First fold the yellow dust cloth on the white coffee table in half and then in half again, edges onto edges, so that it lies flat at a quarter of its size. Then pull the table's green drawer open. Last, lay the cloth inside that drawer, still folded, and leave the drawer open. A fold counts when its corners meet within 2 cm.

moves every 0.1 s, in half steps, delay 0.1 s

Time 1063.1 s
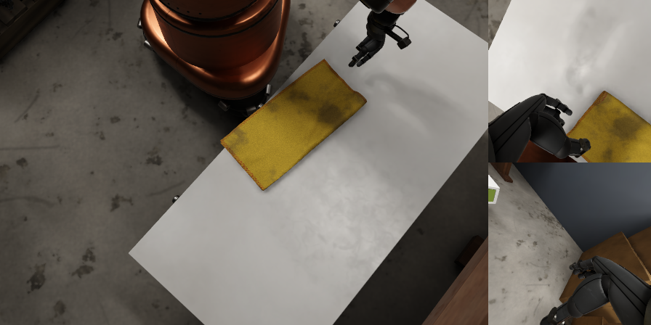C574 R367742419500600500434500425081t513490603i518589604m503590605r489590602e382621453 L560787395437561452454421460031t513491604i513430605m506463562r492466555e549675377

L466506507512520508500
L461506509514524509500
L457506512518528510500e476502483
L456506516519532511500e473504482
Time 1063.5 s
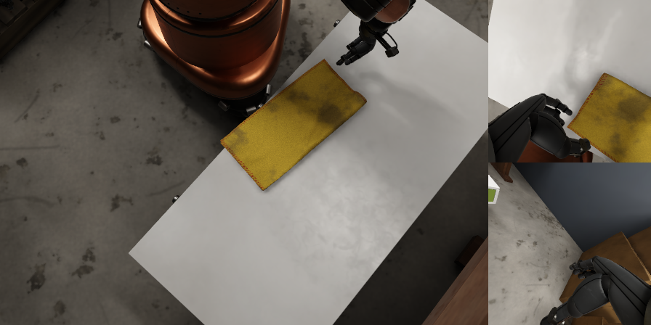C574 R367742419500600500434500425081t513490603i518589604m503590605r489590602e382621453 L553788397428560465454421460031t513491604i513430605m506463562r492466555e545677374

L457504519521536512500e467510480
L460502522522540510500e461510478
L464500523523546508500e456508476
L470498525523550506500e448504473
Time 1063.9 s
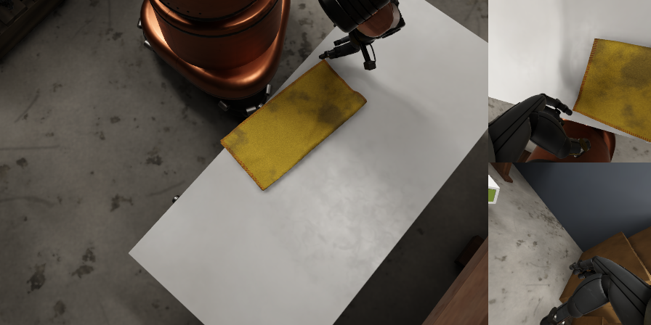C574 R367742419500600500434500425081t513490603i518589604m503590605r489590602e382621453 L544789402418557496449423461031t513491604i513430605m506463562r492466555e538678369

L479496522524554504500e445504474
L487494519523558502500e444508478
L497494514521562501500e440506479
L504494506520566498500e437506480
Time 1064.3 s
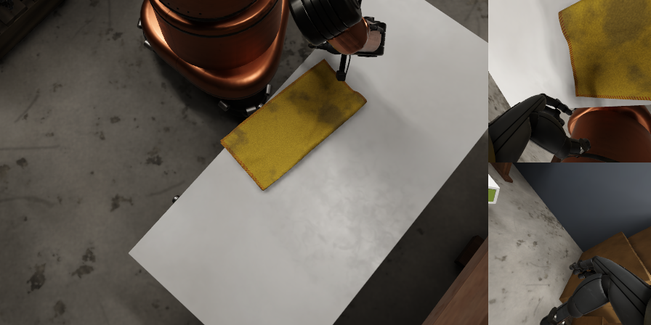C574 R367742420500600500434500425081t513490603i518589604m503590605r489590602e382621453 L539788408423551539437428471031t513491604i513430605m506463562r492466555e527679364

L511496493516568497500e430508482
L517494481514572496500e427506485
L520496467511574498500e432502489
L517498451507578498500e427502491
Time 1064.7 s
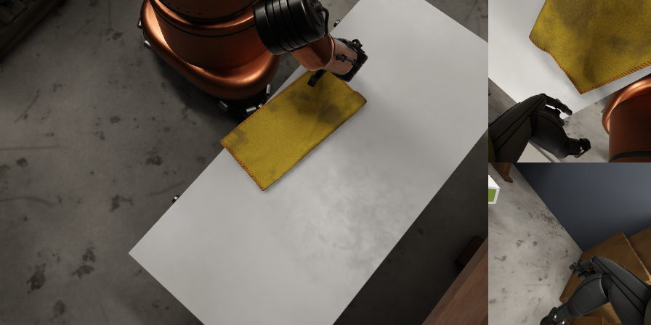C574 R367742419500600500434500425081t513490603i518589604m503590605r489590602e382621453 L543787407461544581428431503031t513491604i513430605m506463562r492466555e509680359

L509502438504578499500e419502495
L501504424501578503500e420502499
L493504413499578504500e423498502
L478506407498578506500e419498507
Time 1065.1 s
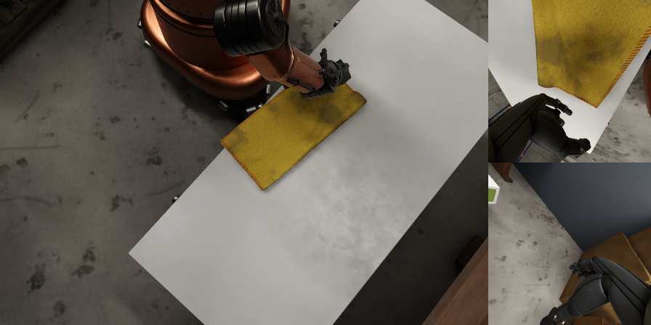C574 R367742419500600500434500425081t513490603i518589604m503590605r489590602e382621453 L547787395507542590439430537031t513491604i513430605m506463562r492466555e496681359

L462508404499578510500e422496511
L447510403500576513500e427498514
L432510406501576515500e423498519
L422510415503572516500e429496521
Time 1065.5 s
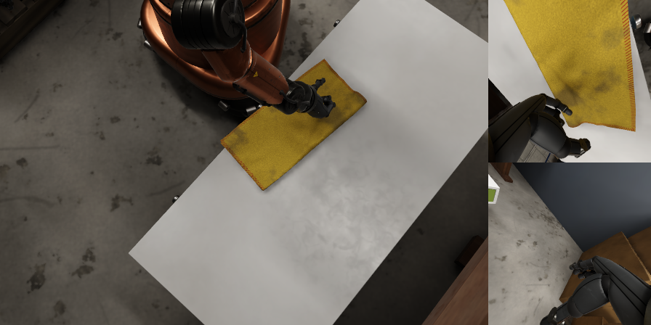C574 R367742419500600500434500425081t513490603i518589604m503590605r489590602e382621453 L539789370557546568481427566031t513491604i513430605m506463562r492466555e475679362

L410510424505570517500e429498526
L404508436507568515500e428496530
L403506451510564514500
L402504465514560514500
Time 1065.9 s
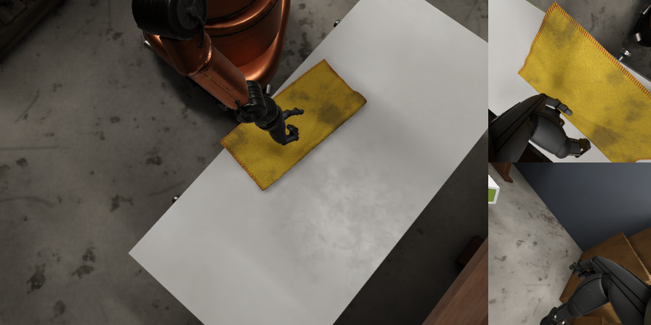C574 R367742419500600500434500425081t513490603i518589604m503590605r489590602e382621453 L522791355577552537520425563031t513491604i513430605m506463562r492466555e463679366

L403502474514558514500e444492533
L410500483516552510500e444498539
L417498494517550506500e449496535
L424498499518546504500e460498530
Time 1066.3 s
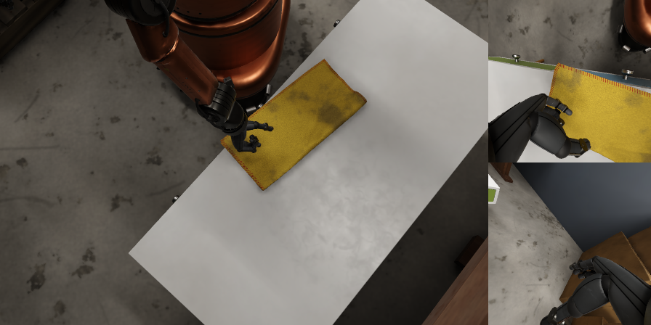C574 R367742420501600500434500425081t513490603i518589604m503590605r489590602e382621453 L501792348582557508550423539031t513491604i513430605m506463562r492466555e451678373

L432496506518542504500e461494533
L442494509516538502500e466494530
L450494510515536499500e472498526
L458494511514532496500e474496527
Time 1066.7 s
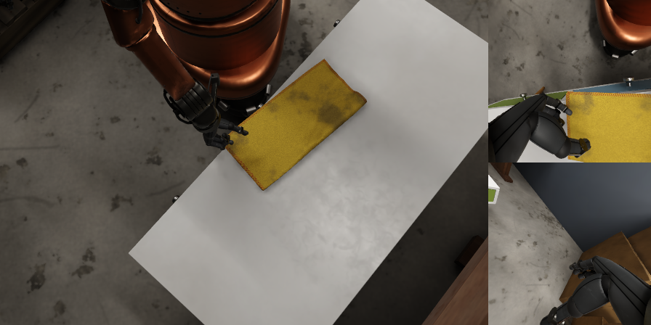C574 R367742419500600500434500425081t513490603i518589604m503590605r489590602e382621453 L486792348580559489560421510031t513491604i513430605m506463562r492466555e442676381

L464492511512526496500e476494525
L471492509510522497500
L478494507510518497500
L483494507508514496500e489498513
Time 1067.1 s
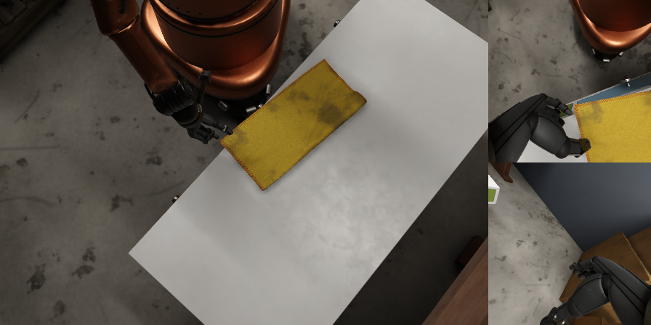C574 R367742419501600500434500425081t513490603i518589604m503590605r489590602e382621453 L477790350577559477558419488031t513491604i513430605m506463562r492466555e436676387

L487496506505510498500e493498508
L493498502503508499500e493502508
L497498501
hold
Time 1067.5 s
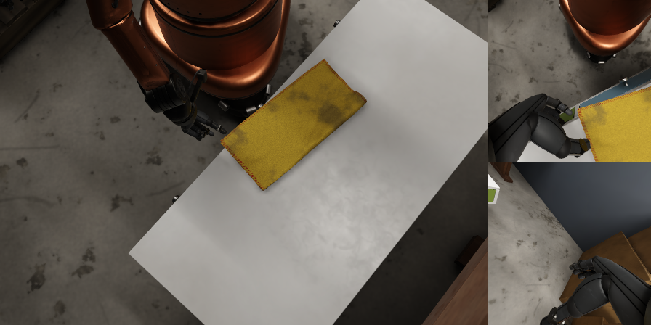C574 R367742419501600500434500425081t513490603i518589604m503590605r489590602e383621453 L474790351577558473555419480031t513491604i513430605m506463562r492466555e435676389

hold
hold
L501522504
L500542506
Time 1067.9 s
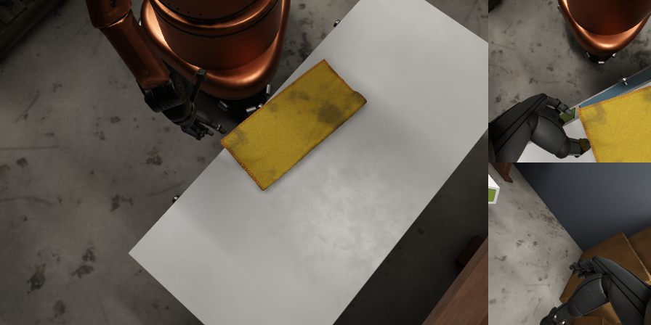C574 R367742419501600500434500425081t513490603i518589604m503590605r489590602e383621453 L474790351577558473555419481031t513491604i513430605m506463562r492466555e434676389

L502552507
L504552506
L515548501
L527542495
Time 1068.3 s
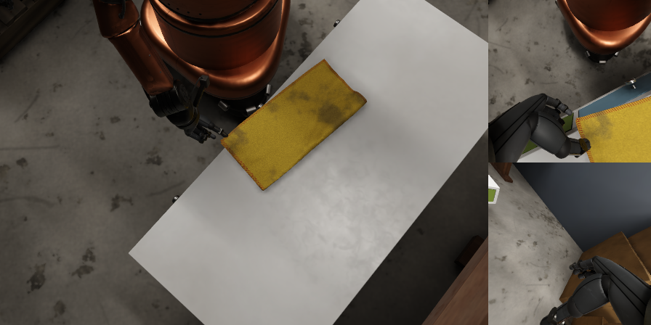C574 R367742419501600500434500425081t513490603i518589604m503590605r489590602e383621453 L476802352577558473555419480031t513491604i513430605m506463562r492466555e437688389

L533532491
L531520490
L519498494
L506478496
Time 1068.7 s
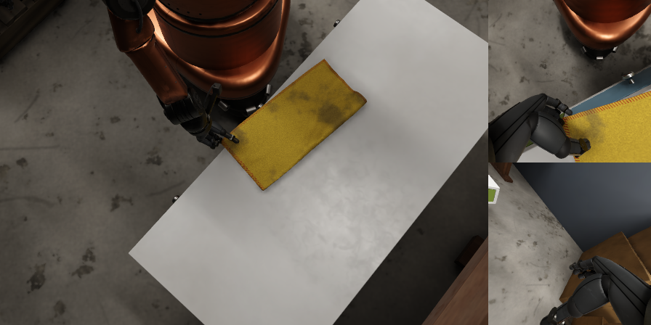C574 R367742419500600500434500425081t513490603i518589604m503590605r489590602e383621453 L482807350577558473555419480031t513491604i513430605m506463562r492466555e442691385

L503470499e503466486
L499474502e501468490
L499480502
L500484500
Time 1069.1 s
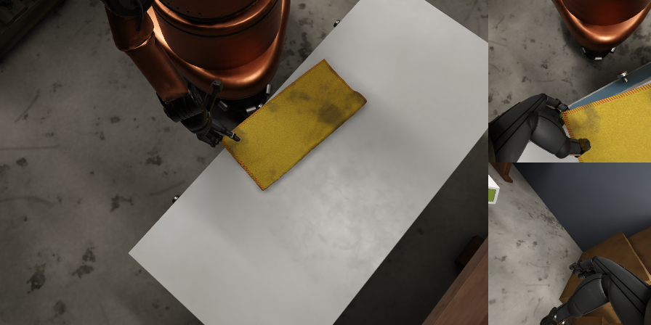C574 R367742419500600500434500425081t513490603i518589604m503590605r489590602e382621453 L482801350577558473555419480031t513491604i513430605m506463562r492466555e442685382

hold
hold
hold
L500514500
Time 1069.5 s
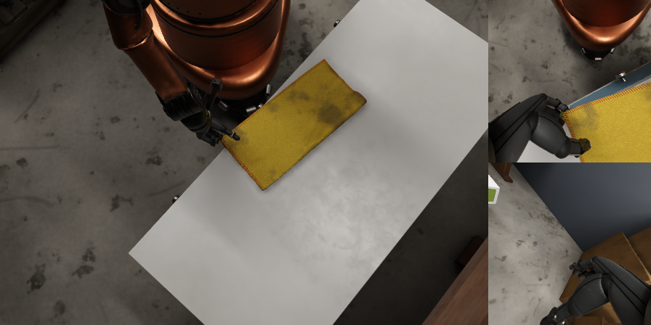C574 R367742419500600500434500425081t513490603i518589604m503590605r489590602e382621453 L482800350577558473555419480031t513491604i513430605m506463562r492466555e442684382

L500528500
L505524498
L509510493
L506494494
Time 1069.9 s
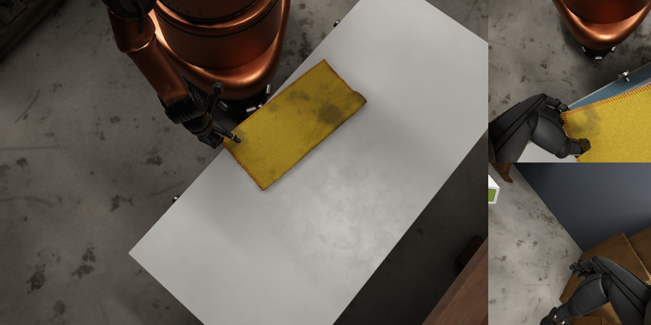C574 R367742419501600500434500425081t513490603i518589604m503590605r489590602e382621453 L483805350577558473555419480031t513491604i513430605m506463562r492466555e442689383

L501482498
L499478502
L499480502
L500488500
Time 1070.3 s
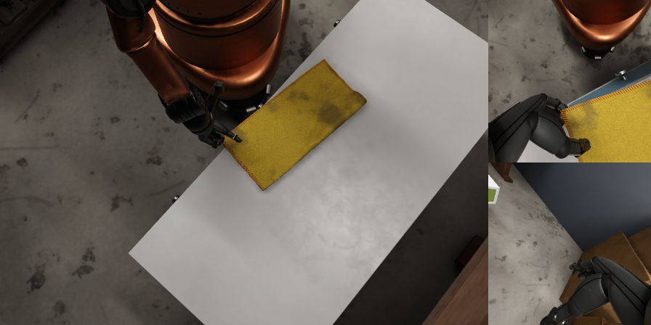C574 R367742419500600500434500425081t513490603i518589604m503590605r489590602e382621453 L483801349577558473555419480031t513491604i513430605m506463562r492466555e443685382

hold
hold
L500500500t500494500i500505500
L497502501
L497502501t500494500i500505500
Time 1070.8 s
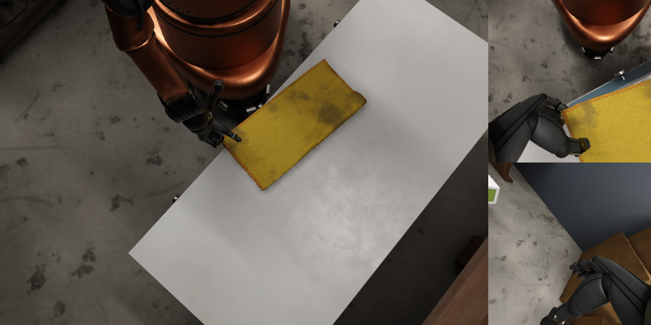C574 R367742419500600500434500425081t513490603i518589604m503590605r489590602e382621453 L483800349577558473555419480028t513488604i513433605m506463562r492466555e443684382

L497502501t500496500i500504500
L497504501t499497500i499504500
L497504501t499497500i499504500
L497504501t500497500i500504500
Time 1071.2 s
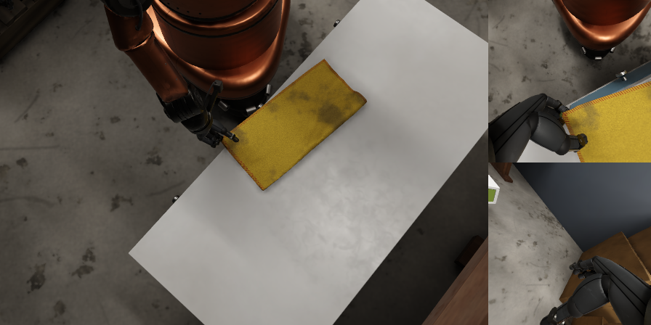C574 R367742419500600500434500425081t513490603i518589604m503590605r489590602e382621453 L482801349577558473555419480019t512483604i512438605m506463562r492466555e442686383

L497502503t500496500i500504500
L497502503t500496500i500504500
L497502501t500496500i500504500
L497504501t500496500i500504500
